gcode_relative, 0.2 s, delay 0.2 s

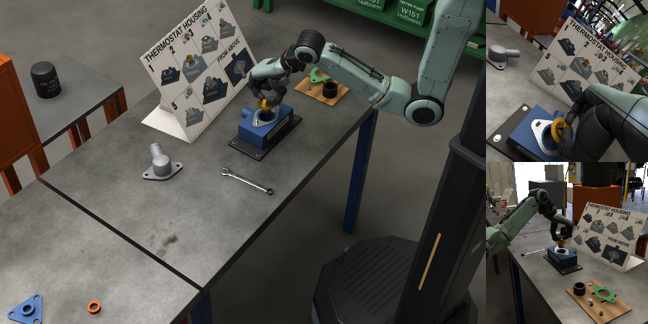R 463 233 126, -1 -1 -100, 98 22 -1, 0, tips 22 41 128, 25 67 131, 8 54 76, -14 52 67. Camera -530 1148 1276, 53 -44 -72, -65 -76 -1

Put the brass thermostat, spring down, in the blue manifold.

G91 G1 X-0.1 Y0.6 Z-1.7 A0.0 B0.0 C0.0 S0.5
